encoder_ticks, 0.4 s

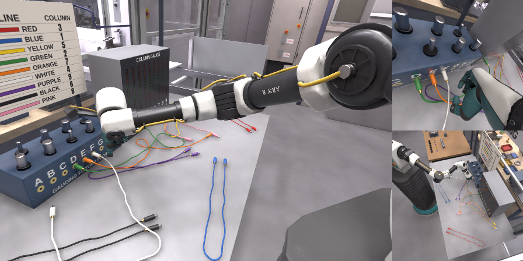R joints -6 62 83 33 -79 97, 335 -668 74, 8 13 -99, -11 -98 -14, 10, tips 17 29 107, 17 65 108, 7 44 74, -10 40 66, -22 40 59. Torso joints 430. Base. Camera 330 -18 515, -36 -80 -48, -92 38 8
1981,2753,2996,2424,1146,3151,10,17,29,107,17,65,108,7,44,74,-10,40,66,-22,40,59,430,0,0,2048

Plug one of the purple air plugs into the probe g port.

1969,2795,3014,2528,1122,2948,10,17,29,107,17,65,108,7,44,74,-10,40,65,-21,39,60,430,0,0,2048
